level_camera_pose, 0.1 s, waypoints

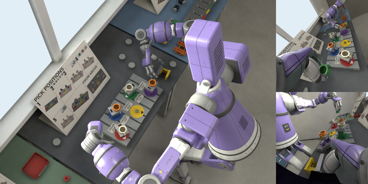R 157 1575 960, 70 62 -34, -44 0 -90, 85, tips 15 -3 124, 24 97 126, 6 97 125, -10 40 66. L -150 1442 515, -1 100 0, 8 0 -100, 31, tips 16 -22 124, 24 -68 125, 6 -68 125, -11 -43 55. Base. Camera 1623, 2 89 46, 100 -2 0
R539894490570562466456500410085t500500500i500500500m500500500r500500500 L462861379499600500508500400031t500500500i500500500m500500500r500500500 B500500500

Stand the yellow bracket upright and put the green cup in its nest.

R539893490569563466456500410086t500499500 L462861379500600500507500400016t504467488i497519494m500515494
